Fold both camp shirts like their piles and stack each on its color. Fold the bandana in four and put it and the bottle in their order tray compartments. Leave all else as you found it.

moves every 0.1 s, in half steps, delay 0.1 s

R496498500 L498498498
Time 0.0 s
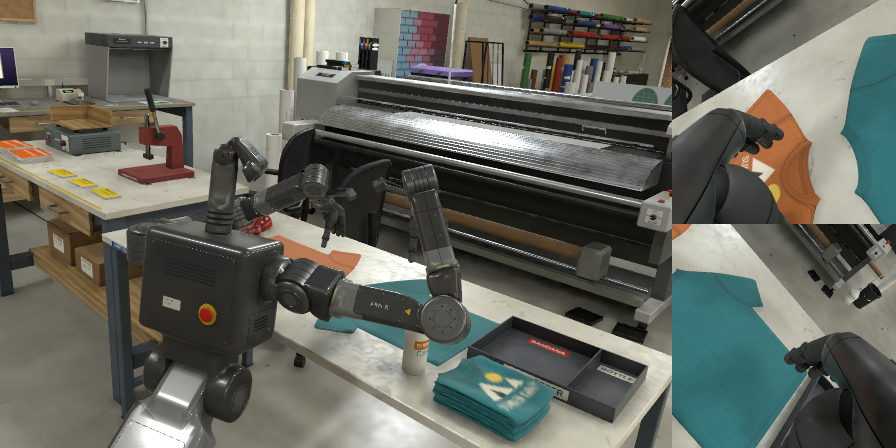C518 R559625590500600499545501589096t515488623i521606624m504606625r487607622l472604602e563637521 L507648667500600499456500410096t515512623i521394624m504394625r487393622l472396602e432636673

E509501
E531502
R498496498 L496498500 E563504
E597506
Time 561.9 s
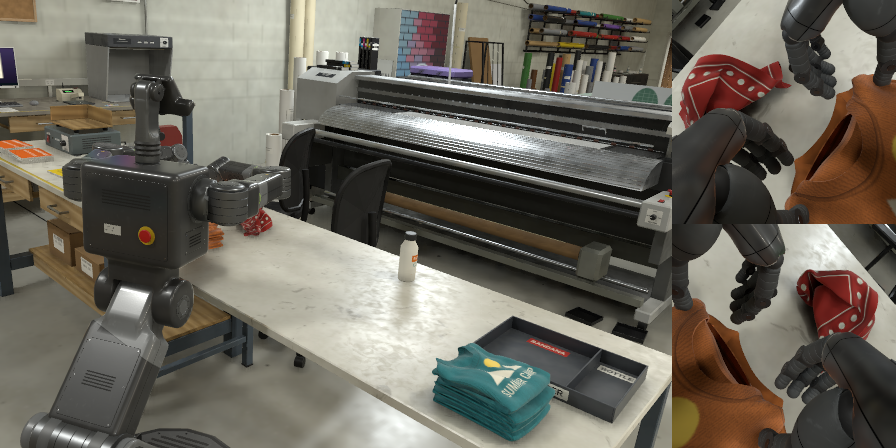C518 R403669769482598490523514596038t515520624i521573625m504573625r488574621l473575609e461613691 L380671789491598480405486472038t515480624i521427626m504427626r488426622l472425609e321612729

R513470513508500493500 L514470510510500492500
R508466506508500493500 L508464506508500493500
R504462501508500493500 L504462499508500493500
R501462497506502494500 L501462496506500494500
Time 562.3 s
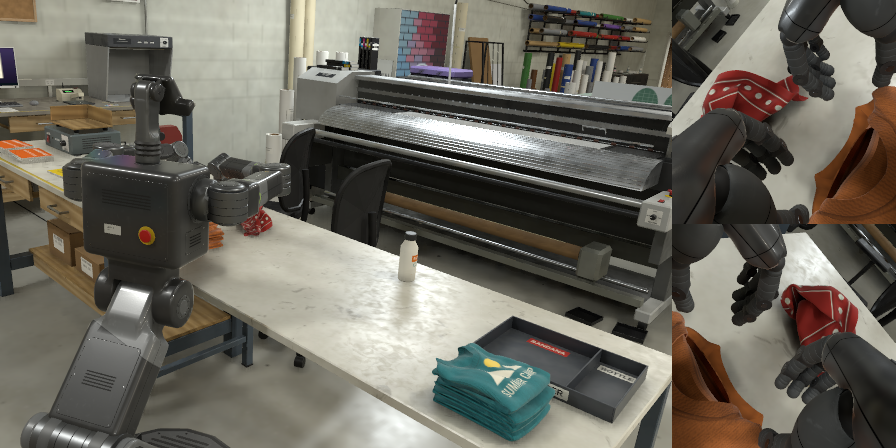C518 R406664772487599495523508597038t515520624i521573625m504573625r488574621l473575609e461610691 L383665792497599486405493471038t515480624i521427626m504427626r488426622l472425609e319610729

R498464494505502496500 L500462494505500496500
R496462493505500496500e498474501 L497460492505500496500
R497462491505500496500 L497462491505500496500e480480496
R497464491505500496500 L494464487504500494500
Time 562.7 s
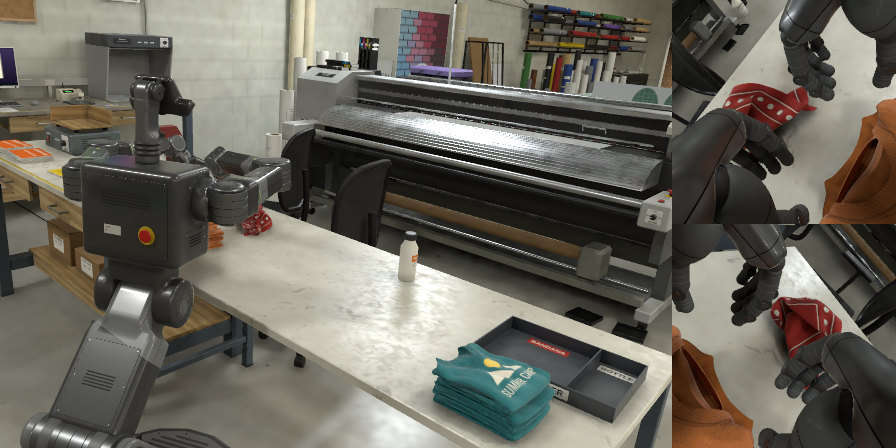C518 R405658771490600499524503597038t515520624i521573625m504573625r488574621l473575609e461605691 L383659791500599490404497471038t515480624i521427626m504427626r488426622l472425609e315607728

R494470489503500497500 L495466487
R494476489 L494474489503500497500
R497484491501500497500 L497482492
hold
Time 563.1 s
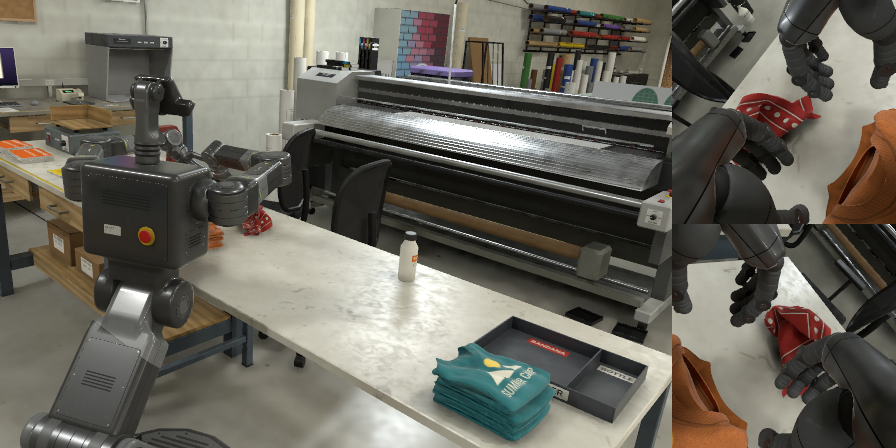C518 R404652770492600501524501597038t515520624i521573625m504573625r488574621l473575609e461602691 L382653790502600492404500471038t515480624i521427626m504427626r488426622l472425609e311605727

hold
hold
R496498493t500497500i500503500m500503500r500503500l500503500 L497498491t500502501i500498500m500497500r500498500l500497500
R487498486t500495500i500505500m500505500r500505500l500505500 L488500483t500505501i500495500m500495500r500495500l500495500
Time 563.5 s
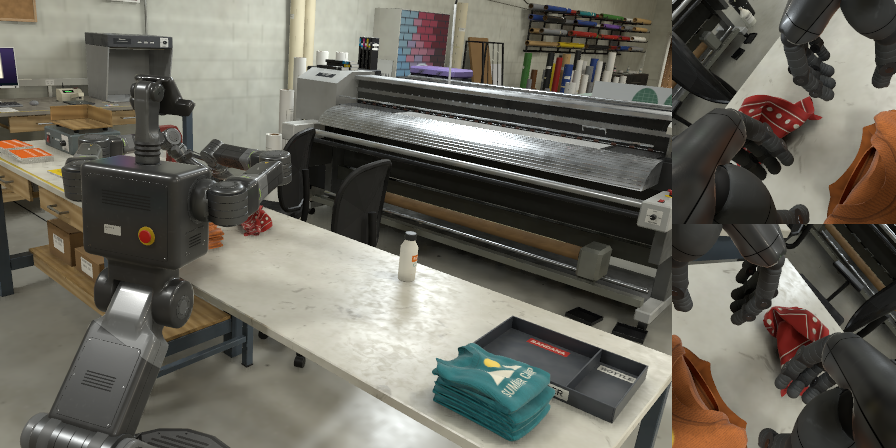C518 R404652770493600501525501597039t515520624i521574625m504574625r488575621l473576609e461602690 L382653789502600492404500471039t515480624i521427626m504426626r488426622l472424609e310605726

R475500477 L479502476t500505500
R469502472500498500500 L473504471
R469508472m500501500l500501500 L474506469498500501500
R472512474 L476510472
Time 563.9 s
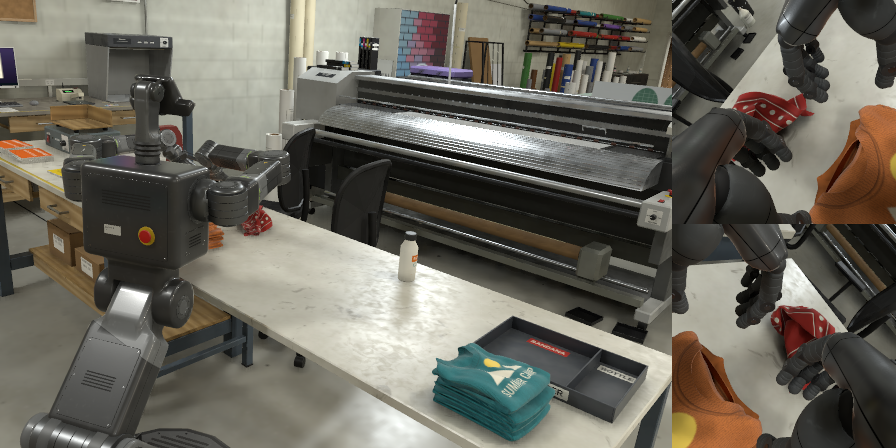C518 R399653765493600501524500597047t515516624i521578625m504578625r487579621l473580609e460602691 L377654785502600492404500471048t515485624i521422626m504422626r488422622l472420609e303605724

R477518476 L479516475
R482522479501500502500 L482520479
R487530479 L487528481e480506492
R490536482e496514501 L490534484
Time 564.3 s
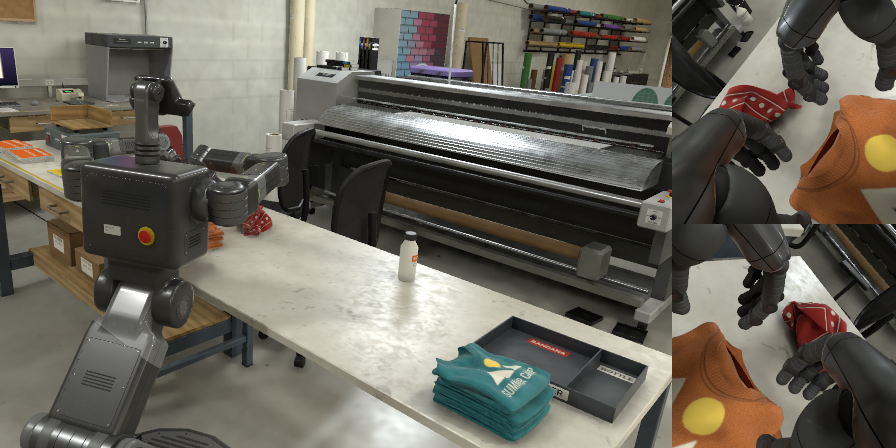C518 R395657761492600501524500597048t515516624i521578625m504578625r487579621l473581609e459605691 L373658781502600491404500471048t515485624i521422626m504422626r488422622l472420609e298606722

R493540486 L494540487
R495538491 L495538491
R496542493 L496542493
R499536498 L499538496
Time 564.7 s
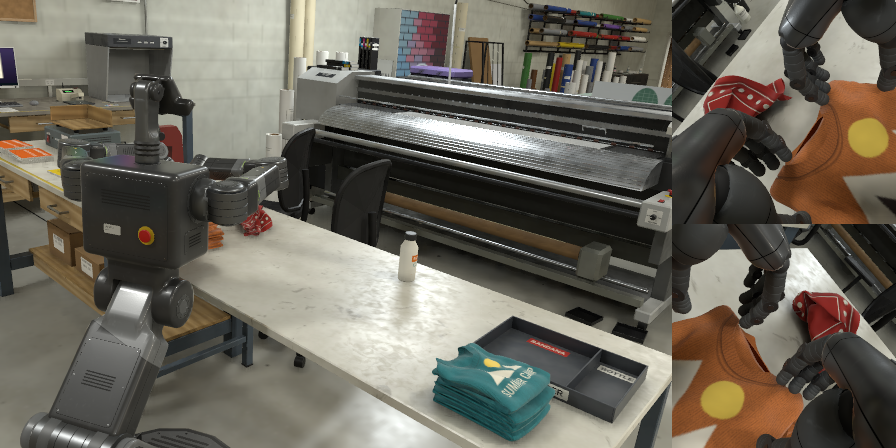C518 R393665760492600501524500597048t515516624i521578625m504578625r487579621l473581609e458608691 L372666779502600491404499471048t515485624i521422626m504422626r488422622l472420609e296609721

R501530497 L501530496
R503520497 L501520496
hold
R501502497 L501502497
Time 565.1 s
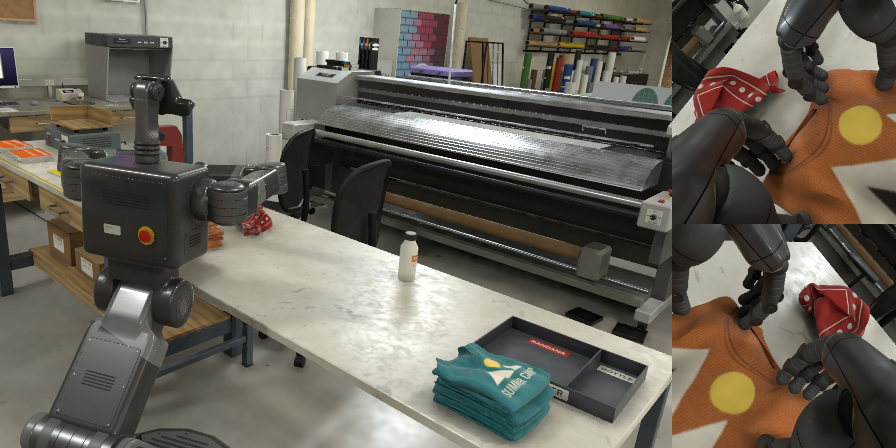C518 R393670760492600501524501597048t515516624i521578625m504578625r487579621l473581609e458611692 L372671779502600491404499471048t515485624i521422626m504422626r488422622l472420609e296611721

hold
Lm500499500
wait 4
R501500497
R501504497t499499500 L499502496
R501508496 L499508496
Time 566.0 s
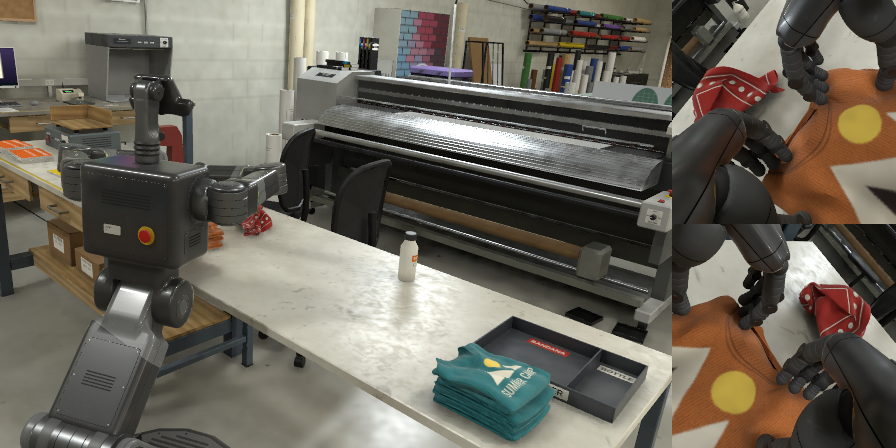C518 R393670760492600501524501597048t515516624i521578625m504578625r487579621l473581609e458611692 L372671779502600491404500471048t515485624i521422626m504422625r488422622l472420609e296611721

R501510496 L501512496
R501510496 L501510497
R501510497 L501510497m501500499
R501512496e496518501 L501510497t500499500
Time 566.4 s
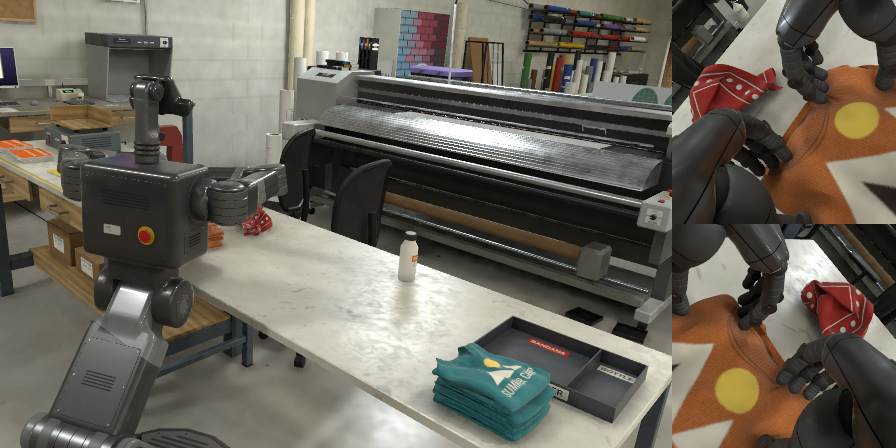C518 R393672760492600502524500597048t515516624i521578625m504578625r487579621l473581609e458613692 L371673779502600491404500471048t515485624i521422626m504422625r488422622l472420609e296612721

R501516496499500498500e496526499 L501512497
R502498499500500500500e498498501 L501498497m500499501
R502496499i500500501 L499496498i500499499
Rt500498501
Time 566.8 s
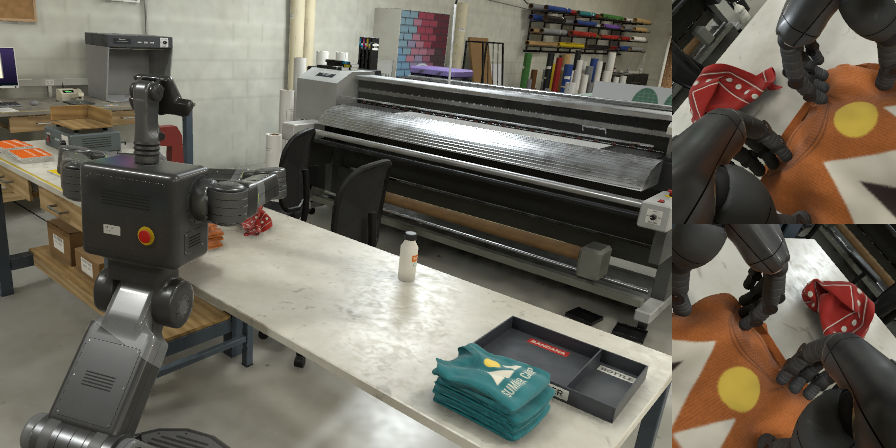C518 R393672760492600501524501597048t515516624i521578625m504578625r487579621l473581609e458613692 L372674779503600491404500471048t515485624i521422626m505422625r488422622l472420609e296613721

Lm499499501
hold
Lt501500500i500500501
R501500496499500498500t500502500i500496500m500498500r500498500l500498500 L499498498t500498500i500501501m500502500r500502500l500503500
R501492496t500505499i500494499m500495500r500495500l500495500 L501490497t500495500i500504501m500505500r500505500l500505500
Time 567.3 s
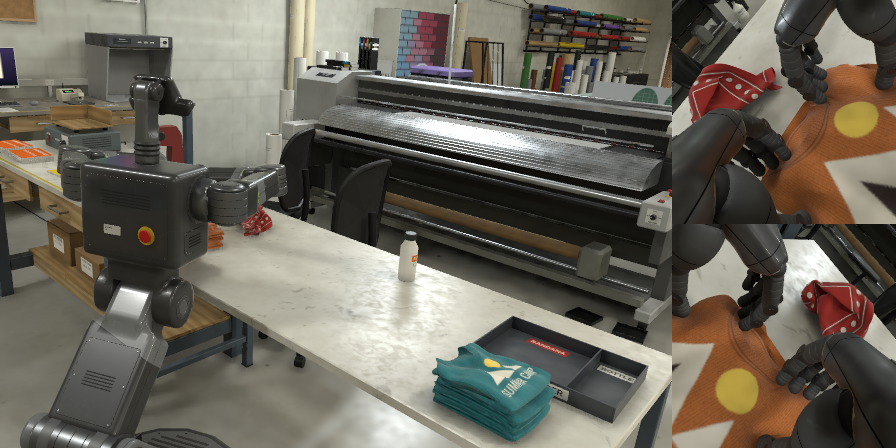C518 R393672760492600502524500597048t515515625i521578626m504578625r487579621l473581609e458613692 L372674779502600491404500471048t515484624i521421625m504421625r488422622l472420609e296613721

R502480495 L501478497i500505500m500505500
R503464497t500506499i500496499m500499500r500493500l500494500 L502462499i500503500m500501500r500505500l500504500
R503450497t501518496i500490498m500497499l500495500 L500450500t501483497i500509498m500504499r500505500l500504500
R503446497t503529492i500485497m500493498r500496500l500496500 L503442501t502472492i500515497m500508498r500504500l500504500
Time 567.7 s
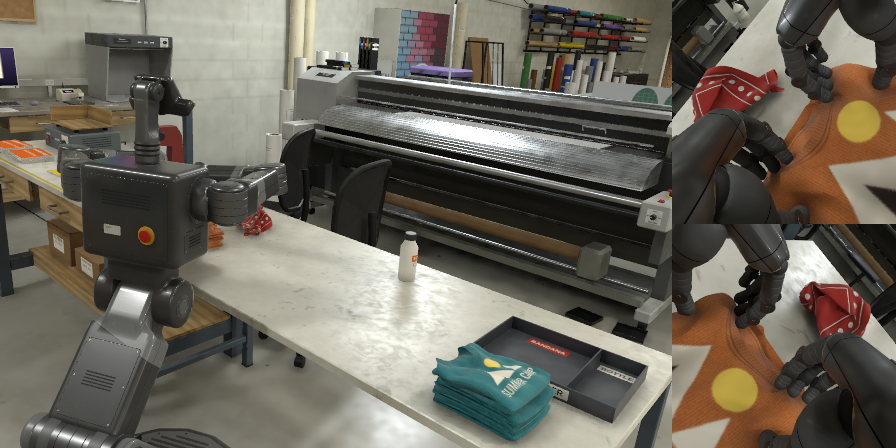C518 R393668760493600501524501597036t515522624i521572625m504574625r488572621l472574609e458610692 L371669779502600491404499471039t515479624i521426626m504425625r488428622l472426609e296610721

R506446500i500487497m500492498r500497500l500496500 L505442502503498501500t502475492i500514497m500509498r500504500l500504500
R501508497t499485504i500509502m500502501r500503500l500503500 L501508497500500500500t499514503i500494502m500498501r500497500l500497500
L500530494
Li500490502
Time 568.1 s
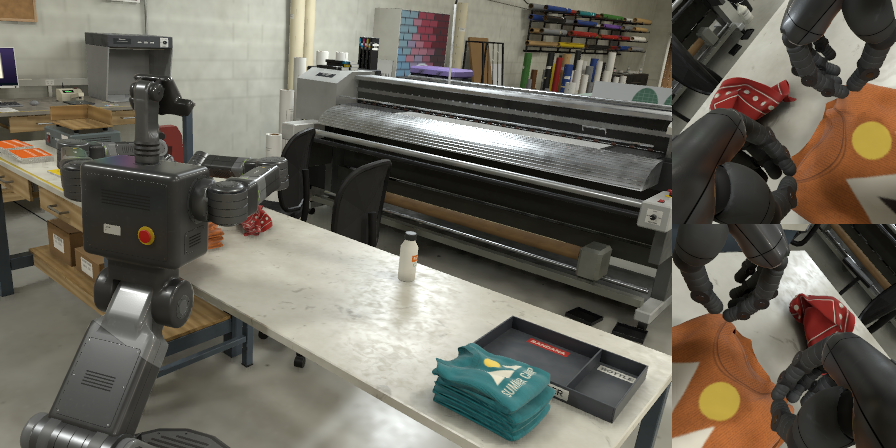C518 R394664759493600501524501597018t516534622i521566624m504570624r487571621l472572609e458610691 L372665779502600492404499471019t516466622i521434625m504430625r488429622l472427609e296611721

Lt500507501
Rt500498500
R502494495 L501494496
R503486497 L501486497
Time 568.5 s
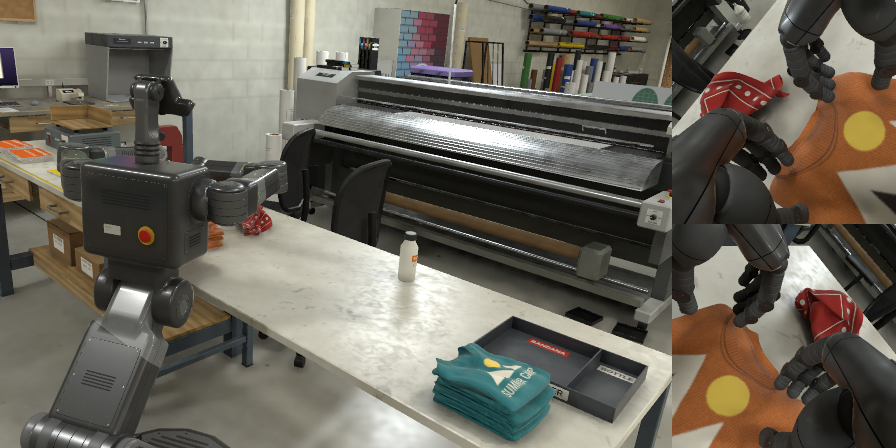C518 R393665759493600501524501597036t515521625i521572625m504573625r487573621l472575609e458610691 L371667779502600491404500471036t515479624i521428626m504427625r488427622l472425609e296611721

R503474497 L503476497
R504462499 L503464497
R509454501e502472499 L503456497502498499500
R516456505501502497500 L499452503506492498500e492476496
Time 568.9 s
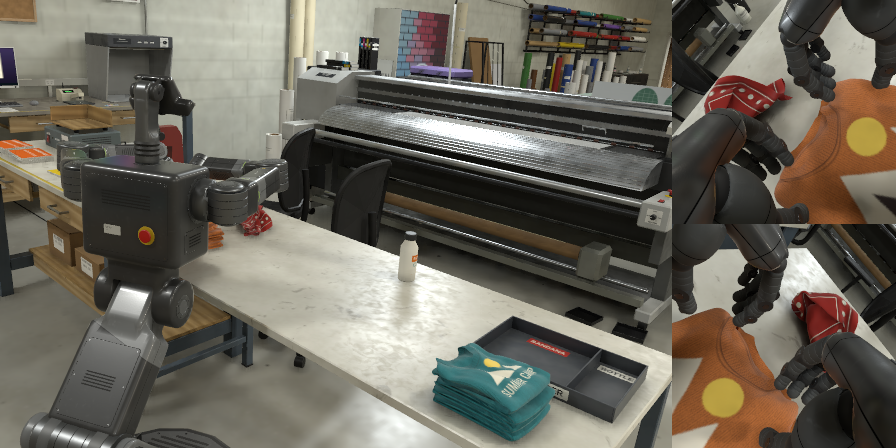C518 R394660760493600501524501597036t515521624i521573625m504573625r487573621l472575609e459607691 L372662779502600491404500471036t515479624i521428626m504427625r488427622l472425609e295608721

R528462507502504495500 L496452512509486497500e487474492
R541468509504504492500 L489456523511480494500
R554474511503504490500 L487460530511478494500
R560478515503504490500 L486464532511478494500
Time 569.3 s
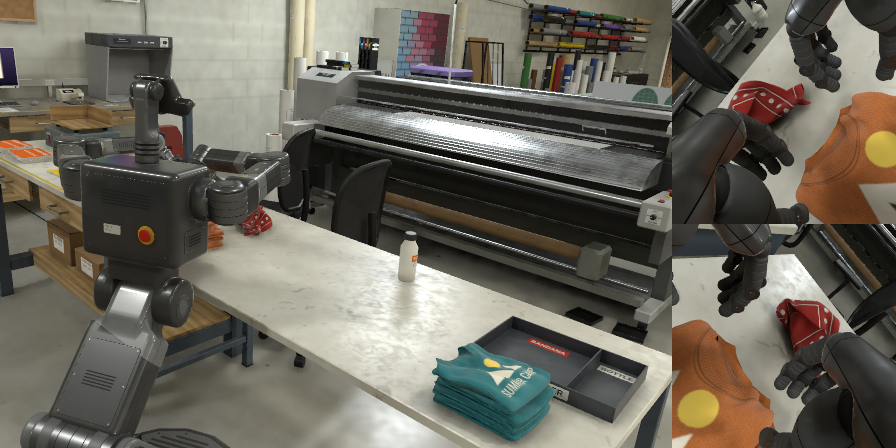C518 R400654761496600503526498597036t515521624i521573625m504573625r487573621l472575609e462602690 L370654783506600497408504462036t515479624i521428626m504427625r488427622l472425609e292604719

R557486519503502490500 L488468532513478494500
R555494524 L491474530511480494500
R547502526503500497500 L498476526506482494500
R545508527504500499500 L504480524504482494500
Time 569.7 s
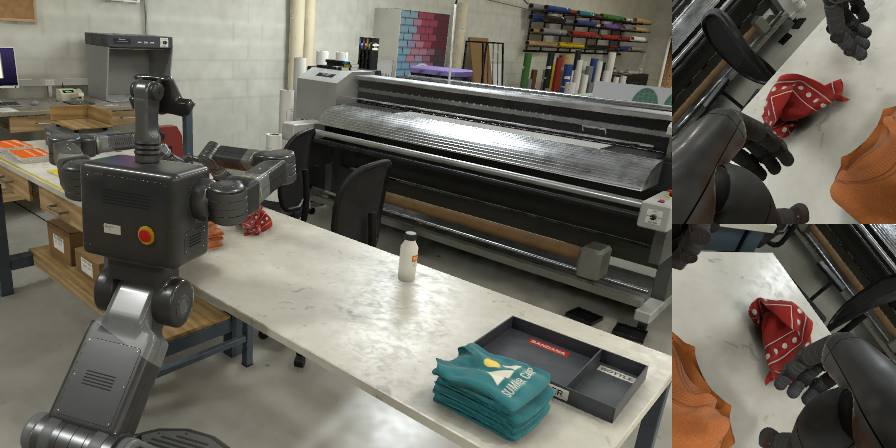C518 R410652766502600504527495596036t515521624i521573625m504573625r487573621l472575609e466602689 L368648790509599505414511450036t515479624i521428626m504427625r488427622l472425609e291603718

R545514527 L506482523504482494500
R543520527504500499500 L508484523504482494500
R541524528504500499500 L510484522504484494500
R539528529506500498500e504516501 L512486521504484494500
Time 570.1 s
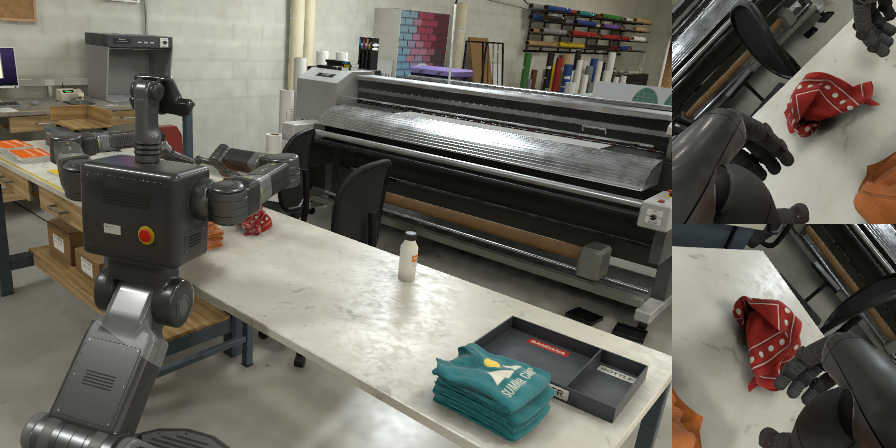C518 R418655772502600506527493596036t515521624i521573625m504573625r487573621l472575609e468605688 L369646795513599509421515440036t515479624i521428626m504427625r488427622l472425609e292602719

R535530528e501516502 L511490520505484496500e510490505
R529526524e496516501 L509492514505488496500e510490503
R518518517503502501500e496514501 L509492508503492497500
R511508507
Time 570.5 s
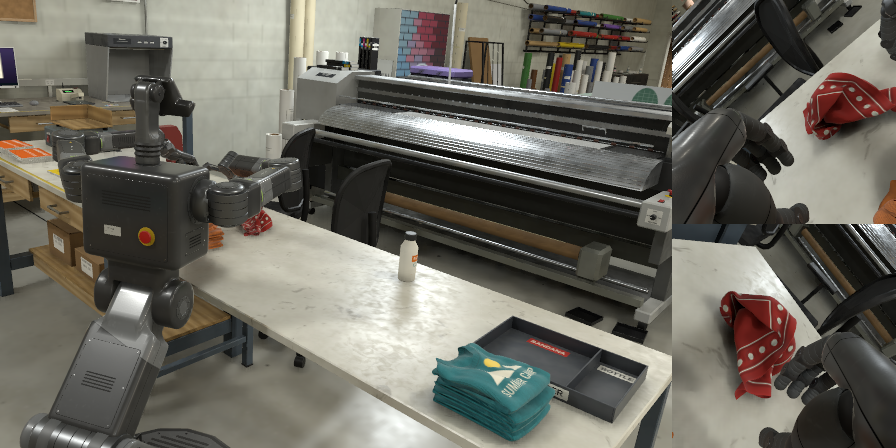C518 R425661778503600508527491596036t515521624i521573625m504573625r487573621l472575609e468607688 L371644799515598513427519434036t515479624i521428626m504427625r488427622l472425609e293600719

L504502499500498500500
hold
L501496497
hold
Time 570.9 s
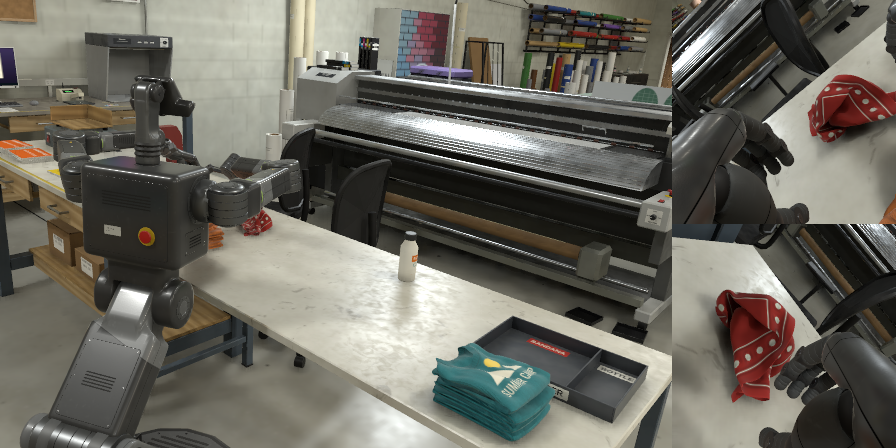C518 R425662778503600509527491596036t515521624i521573625m504573625r487573621l472575609e468608688 L372644799515598513429520433036t515479624i521428626m504427625r488427622l472425609e294601720

B501503495
B505512483
B509524466
B514535450
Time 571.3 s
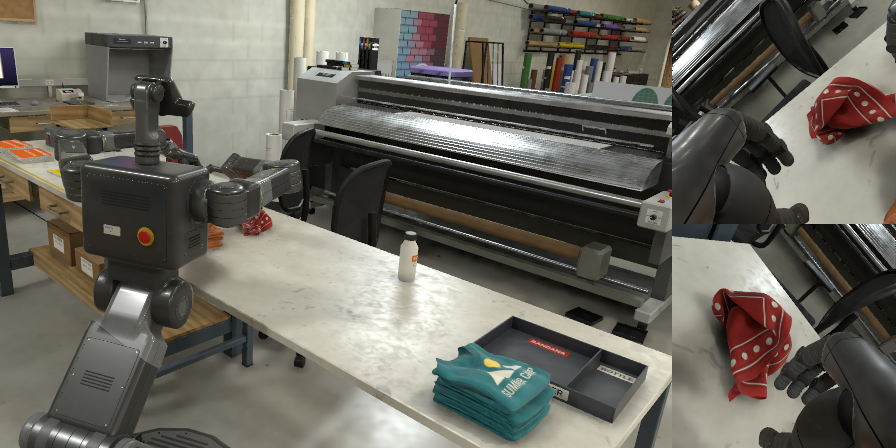C518 R428661778503600509530490595036t515521624i521573625m504573625r487573621l472575609e467608688 L375643801515598513426520435036t515479624i521428626m504427625r488427622l472425609e295601727

B518543438
B521546432
B521548428
B520546431
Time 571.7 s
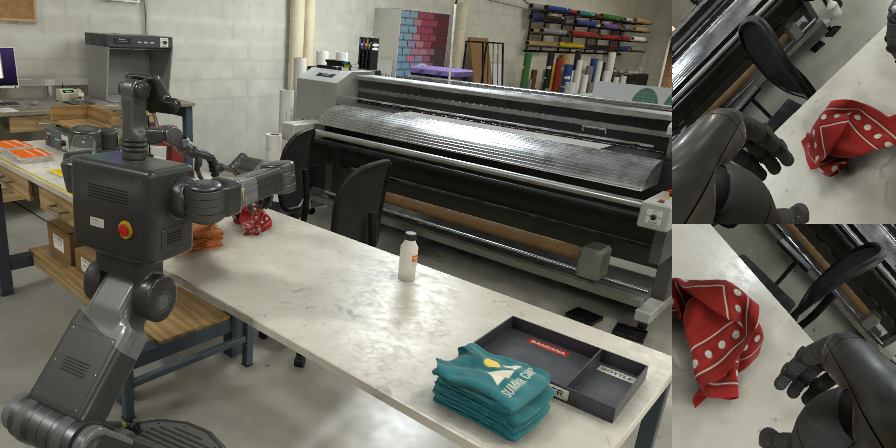C518 R440662782505600508547491588036t515521624i521573625m504573625r487573621l472575609e463608685 L392644814517598509416520449036t515479624i521428626m504427625r488427622l472425609e301601756

B517541440
B514532453
B509522468
B504510484
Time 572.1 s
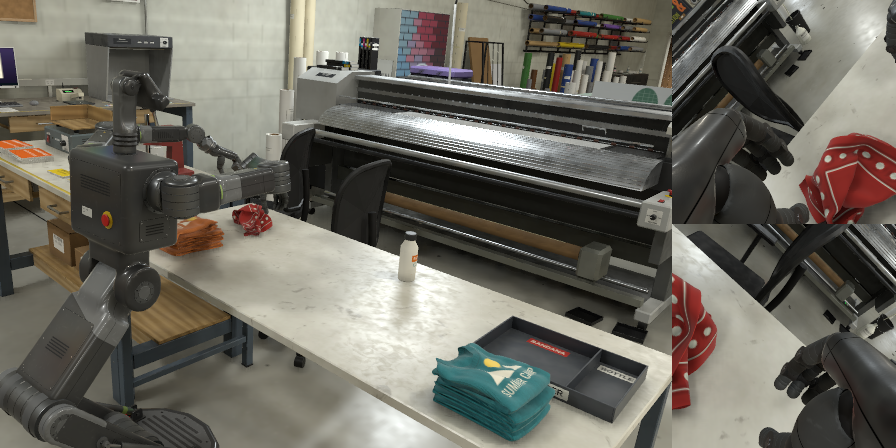C518 R453662783506600507560491579036t515521624i521573625m504573625r487573621l472575609e460608682 L410644822519598506409520463036t515479624i521428626m504427625r488427622l472425609e310601777

hold
hold
hold
hold
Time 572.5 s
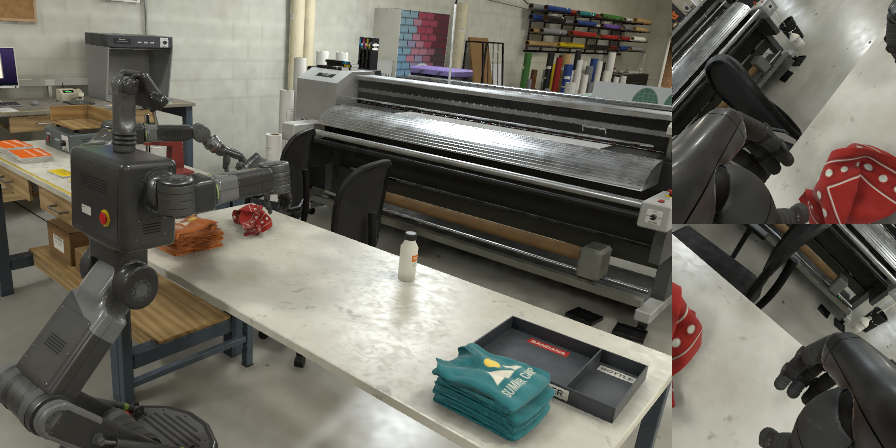C518 R455661781506600508562490578036t515521624i521573625m504573625r487573621l472575609e460608682 L413643821519598507408520465036t515479624i521428626m504427625r488427622l472425609e310601777

hold
hold
hold
hold
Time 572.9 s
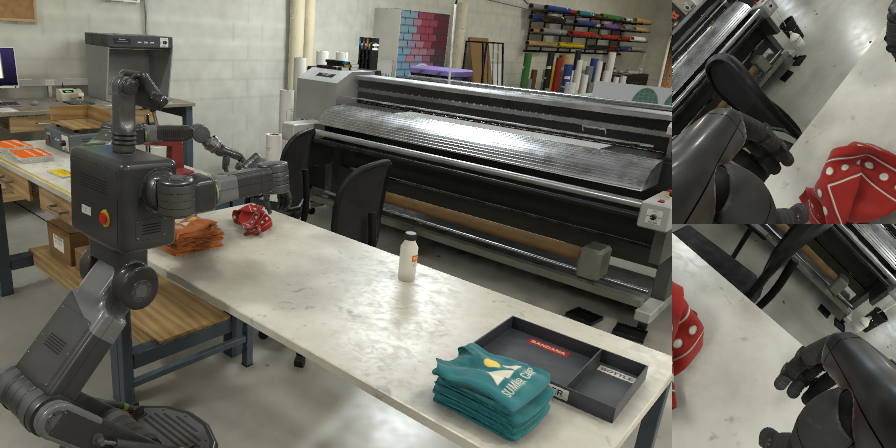C518 R454662782506600507562491578036t515521624i521573625m504573625r487573621l472575609e460608683 L412644822519598506408520465036t515479624i521428626m504427625r488427622l472425609e310601777

hold
hold
R496498498500496500500t500503500i500498500m500498500r500498500l500498500 L496498495
R490498498500490500500t500504500m500499500r500496500l500496500 L493496492
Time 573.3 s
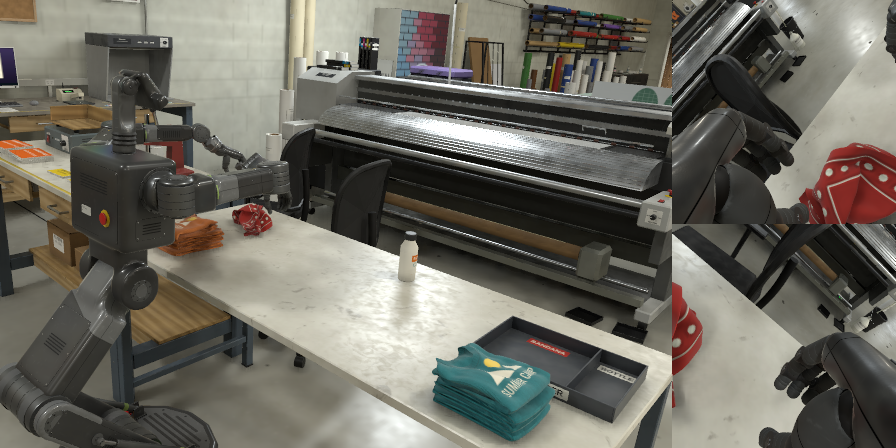C518 R454662782506600507562491578036t515521624i521573625m504573625r487573621l472575609e460608682 L412644822519598506408520465036t515479624i521428626m504427625r488427622l472425609e310601777

R482498497498482501500t501514497i500493499m500497499 L488496489500498500500
R476500497498476501500t500501500i500499500m500499500 L485496486500496500500
R472502498498472501500t501510498i500494499m500496500 L481498485500496500500
R470504499497470500500t499495501i500501500m500499500 L480498483500496500500
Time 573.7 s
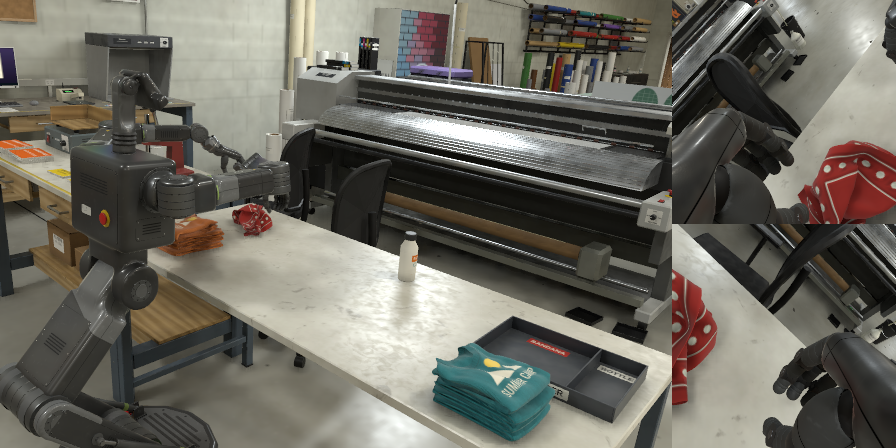C518 R451662782505600507552492585025t515529623i521568625m504570625r488569621l472571609e461608681 L410644820519598506409520463036t515479624i521428626m504427625r488427622l472425609e307601777

R469504501497470500500m500499500 L478498484500496500500
R470504499498470501500 L478498484500496500500
R470506499498468501500 L478498484500496500500
R474506501498468501500 L480498483
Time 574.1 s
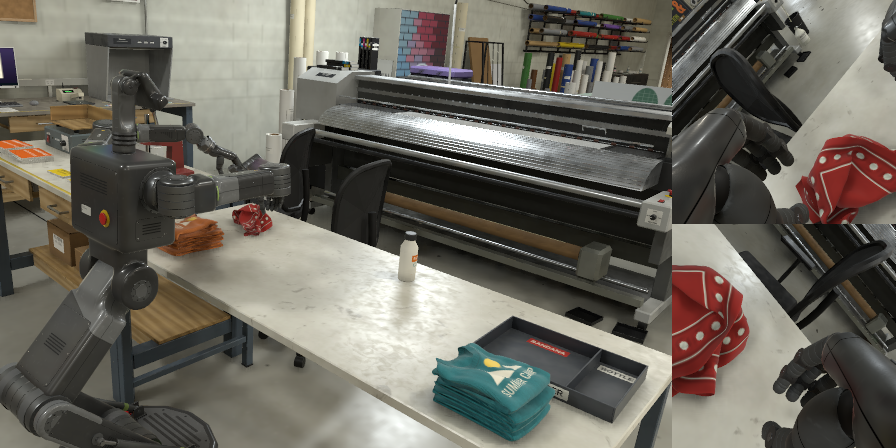C518 R444663783503600506533493594028t515526624i521569625m504569625r488569621l472571609e461610681 L406644818519598507410520461036t515479624i521428626m504427625r488427622l472425609e301601776

R476508503498470501500 L480498483500496500500
R476508503498470501500e494506505 L480498483
R476510503497470503500 L477498483500496500500
R477508504498468501500 L477498483500496500500
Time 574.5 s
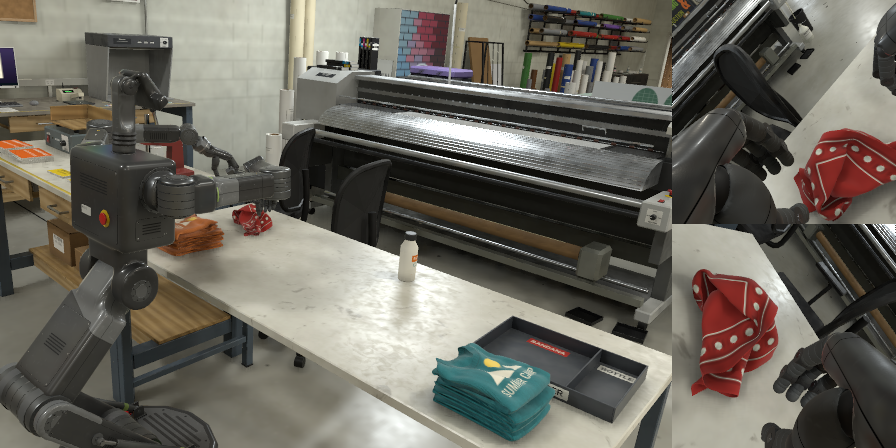C518 R439665784502600505513495599028t515526624i521569625m504569625r488569621l472571609e461611681 L402644815519598507411520459036t515479624i521428626m504427625r488427622l472425609e297600775

R477512504498468501500 L476502484498496501500
R480510507497470500500 L478500484500496503500
R480514507497470500500 L480500486500496503500
R481514506499470498500 L480500486500494503500
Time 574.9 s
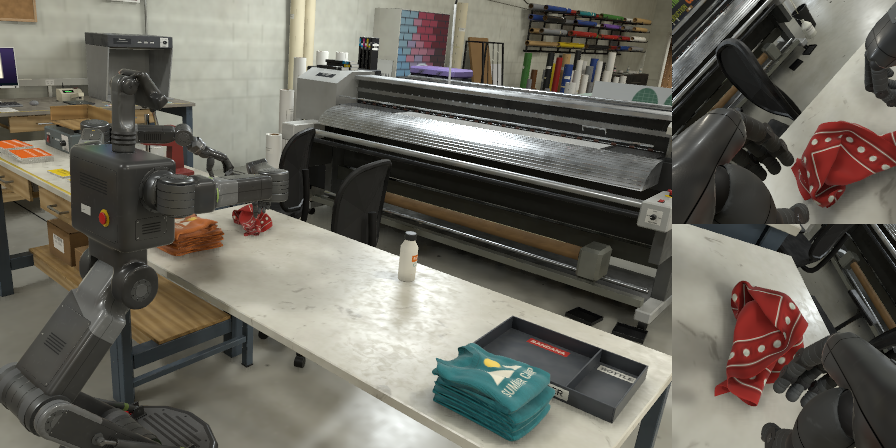C518 R435668785500600503493497600028t515526624i521569625m504569625r488569621l472571609e458615684 L397645812518598508412519456036t515479624i521428626m504427625r488427622l472425609e293601773

R481518506500468500500 L477500486
R481522506500470500500 L476500484498494501500
R480524507497470500500 L476500481498496501500
R480526507497470500500 L473502481498494504500
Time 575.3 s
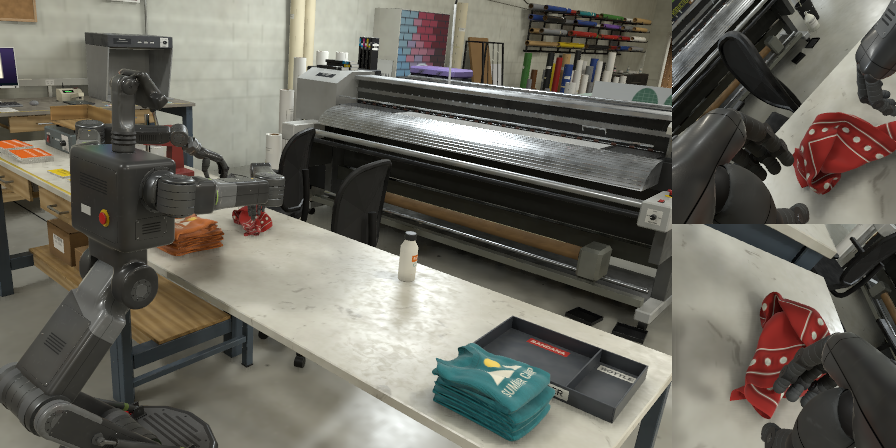C518 R431672787500600502473498596028t515526624i521569625m504569625r488569621l472571609e454620686 L393645810516598508414518453036t515479624i521428626m504427625r488427622l472425609e288601772

R482526510499468498500 L474502483
R484530509499468498500 L474502483500496503500
R485528510499470498500 L477502483498496501500
R485528508499474498500 L478502484498494501500
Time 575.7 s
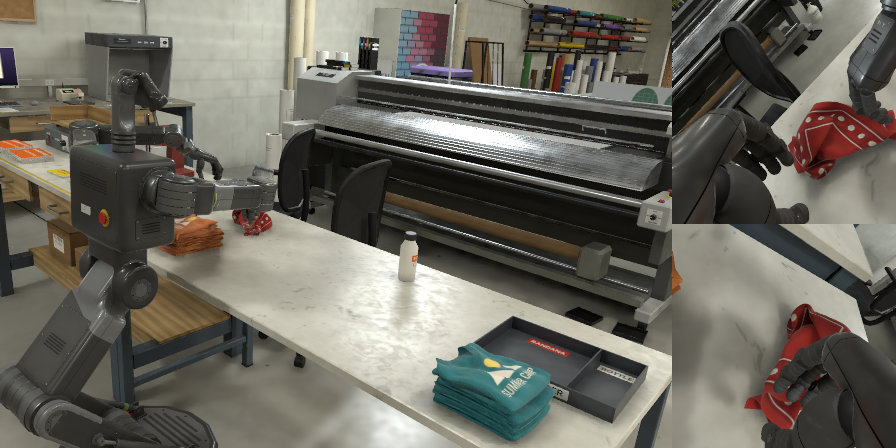C518 R428678789500600500453500588028t515526624i521569625m504569625r488569621l472571609e445625692 L388646807514599507415516450036t515479624i521428626m504427625r488427622l472425609e284602770

R487520506500478500500 L484500488
R491514502500484500500 L488500489500498503500
R494504500
hold
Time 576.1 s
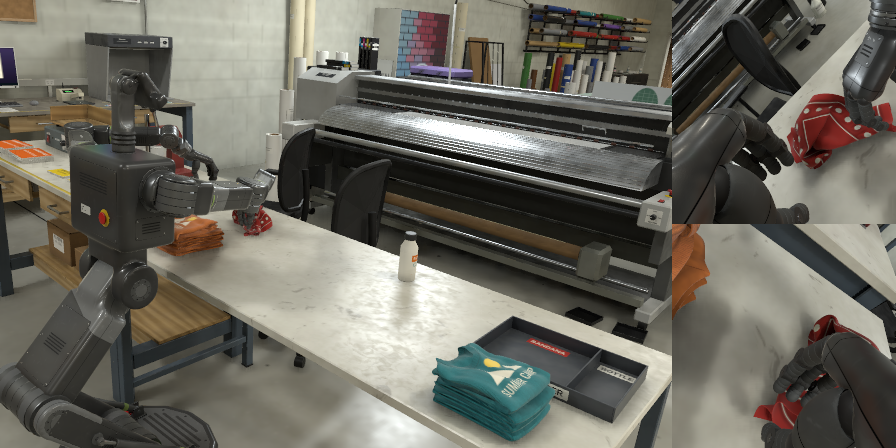C518 R425682791500600500442500581028t515526624i521569625m504569625r488569621l472571609e438626695 L385647805513599507416515448036t515479624i521428626m504427625r488427622l472425609e282602769

R500498497
R502498496
hold
R499500496
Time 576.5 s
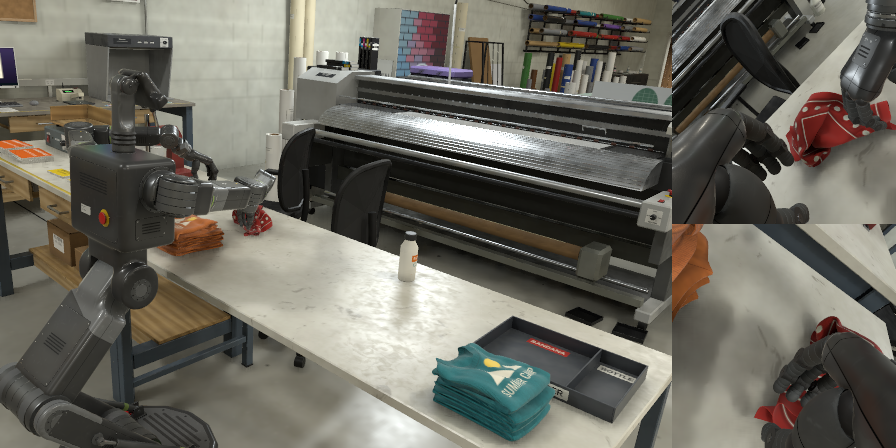C518 R425682791500600500442501581028t515526624i521569625m504569625r488569621l472571609e438626695 L385647805513599507416514448036t515479624i521428626m504427625r488427622l472425609e282602769

R500504497
R500510497
R502514499
R503520497
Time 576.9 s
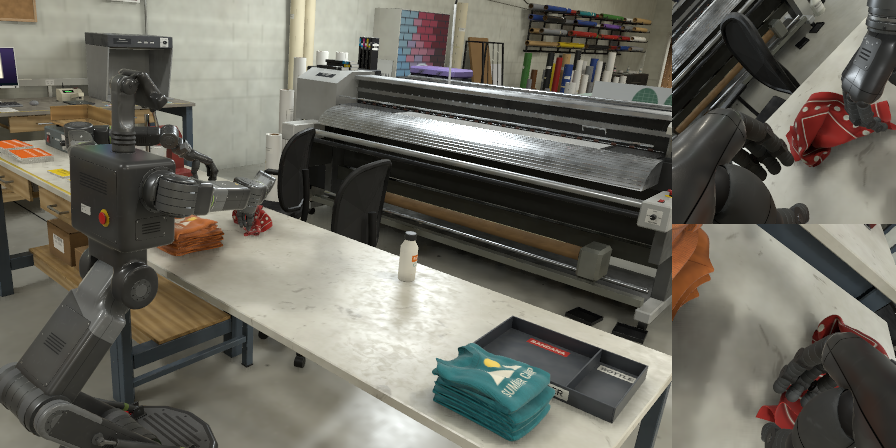C518 R425684791501600500442501581028t515526624i521569625m504569625r488569621l472571609e437627696 L385647805513599507416514448036t515479624i521428626m504427625r488427622l472425609e282602769

R502522499
R502520499
R502512499502500499500
R500506497
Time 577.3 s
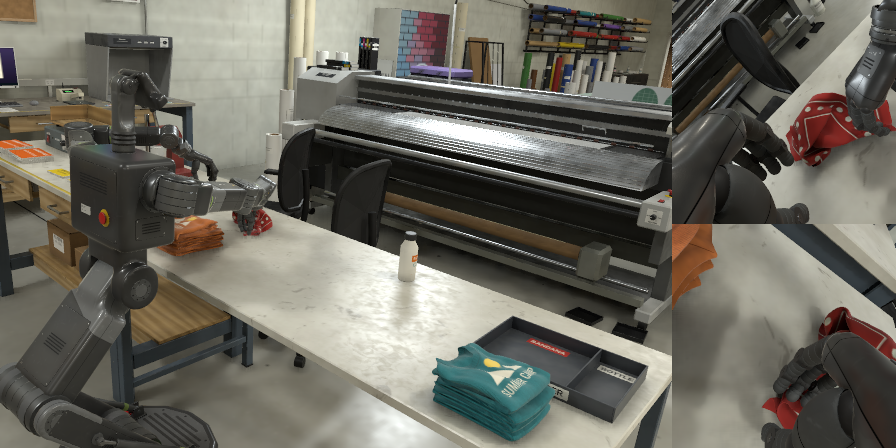C518 R426688792501600500442501581028t515526624i521569625m504569625r488569621l472571609e433628697 L384647805513599507416514448036t515479624i521428626m504427625r488427622l472425609e282602769

hold
hold
hold
hold
R500500497
